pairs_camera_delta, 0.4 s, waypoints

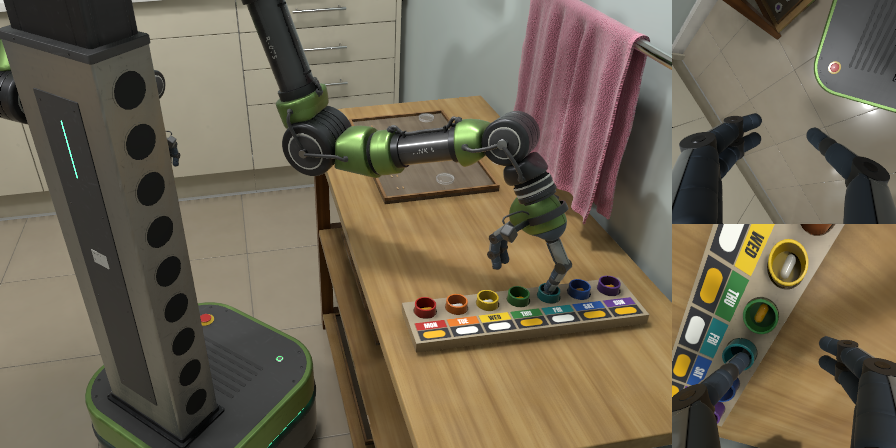R 316 79 1089, -1 81 59, -70 -42 57, 76, tips 0 -47 146, 12 46 147, -12 46 147. L -438 -138 1660, 18 61 77, -42 76 -50, 49, tips 0 34 146, 12 -33 147, -12 -33 147. Base. Camera 1482, -3 -83 -55

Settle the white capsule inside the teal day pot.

R: position x=+2 y=+5 z=-4 rotation rx=+0.1 ry=+1.2 rz=+0.9 grip=-1 thumb thumb_x=+0 thumb_y=+0 thumb_z=+0 index index_x=+0 index_y=+0 index_z=+0 middle middle_x=+0 middle_y=+0 middle_z=+0 | L: position x=+0 y=+0 z=+0 rotation rx=-0.1 ry=+0.1 rz=+0.1 grip=+1 thumb thumb_x=+0 thumb_y=+0 thumb_z=+0 index index_x=+0 index_y=+0 index_z=+0 middle middle_x=+0 middle_y=+0 middle_z=+0 | base forward=+0 left=+0 turn_left=+0.0
